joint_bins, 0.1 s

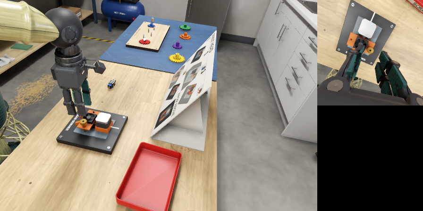R joints 140 13 58 99 138 72 42, 643 92 146, 0 0 -100, 36 -93 0, 38. Torso joints 423. Camera 1025 -255 573, -26 71 -65, 91 41 8

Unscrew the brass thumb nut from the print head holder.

128 127 126 128 129 126 135 86 128
